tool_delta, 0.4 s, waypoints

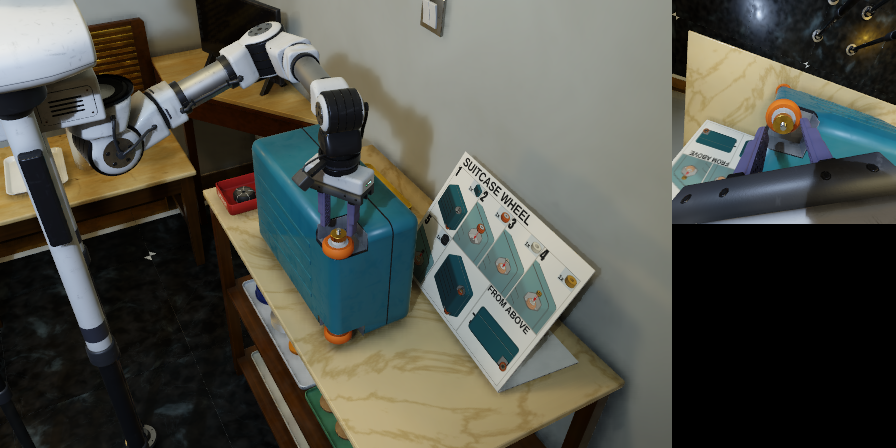R 5 699 887, -1 100 -1, -86 0 52, 44. Base. Camera 1006, 0 62 78, 100 0 0

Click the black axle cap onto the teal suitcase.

R384603479500498478491
